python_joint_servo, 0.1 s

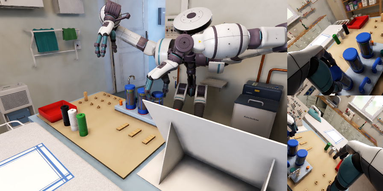R joints 44 112 22 122 102 -72 40, 576 -386 328, 0 0 -100, 100 0 0, 119, tips 21 -13 152, 30 130 154, 6 130 155. L joints 150 35 -102 111 87 -55 40, 710 -49 159, -1 0 -100, -75 66 0, 47, tips 23 -23 153, 30 -92 154, 6 -90 154. Torso joints 279. Base. Camera 1444 192 479, -85 -36 -38, -38 92 -2
right.servo_j([0.768, 1.955, 0.382, 2.126, 1.781, -1.265, 0.690])
right.gripper.move(0.119)
right.move_thumb(0.021, -0.013, 0.152)
right.move_index(0.030, 0.130, 0.154)
right.move_middle(0.006, 0.130, 0.155)
left.servo_j([2.618, 0.611, -1.776, 1.938, 1.511, -0.957, 0.695])
left.gripper.move(0.047)
left.move_thumb(0.023, -0.023, 0.153)
left.move_index(0.030, -0.092, 0.154)
left.move_middle(0.006, -0.090, 0.154)
torso.move(0.279)
base.move(0.000, 0.000, 0.000)

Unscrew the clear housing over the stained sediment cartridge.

right.servo_j([0.769, 1.957, 0.384, 2.125, 1.783, -1.266, 0.690])
left.servo_j([2.655, 0.576, -1.795, 1.968, 1.391, -1.065, 1.014])
left.gripper.move(0.033)
left.move_thumb(0.024, -0.053, 0.146)
left.move_index(0.029, -0.072, 0.149)
left.move_middle(0.007, -0.081, 0.151)
